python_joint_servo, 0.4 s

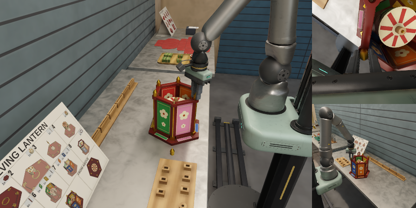R joints -23 3 -9 140 0 37 -31, 337 73 1037, 0 -1 -100, 71 -71 1, 18. Torso joints 595. Base. Camera 323 952 1514, 18 -84 -52, -98 -20 0
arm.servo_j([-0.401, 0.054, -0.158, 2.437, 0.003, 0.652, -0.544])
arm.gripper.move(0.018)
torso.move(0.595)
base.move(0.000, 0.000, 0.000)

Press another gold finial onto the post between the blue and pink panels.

arm.servo_j([-0.396, 0.062, -0.160, 2.440, 0.015, 0.647, -0.561])
arm.gripper.move(0.030)
